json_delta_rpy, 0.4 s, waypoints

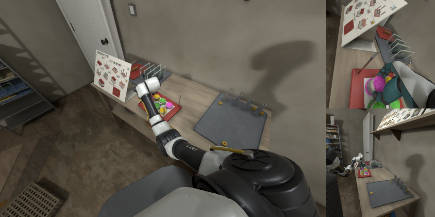R 635 -217 79, -1 1 -100, 98 -22 -1, 42, tips 15 18 124, 24 74 125, 6 75 125, -10 41 59, -21 41 53. Base. Camera 77 -38 637, 58 -30 -76, -45 -89 1

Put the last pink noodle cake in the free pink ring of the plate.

{"arm": {"position": {"x": -0.5, "y": -0.1, "z": -5.2}, "rotation": {"roll": 0.0, "pitch": -0.4, "yaw": 0.6}, "grip": 0.29, "thumb": {"thumb_x": 0.4, "thumb_y": 6.6, "thumb_z": -0.8}, "index": {"index_x": -0.4, "index_y": -2.5, "index_z": -0.4}, "middle": {"middle_x": -0.1, "middle_y": -3.9, "middle_z": -0.8}, "ring": {"ring_x": -0.1, "ring_y": -0.4, "ring_z": 0.5}, "little": {"little_x": 0.4, "little_y": -0.4, "little_z": 0.5}}}
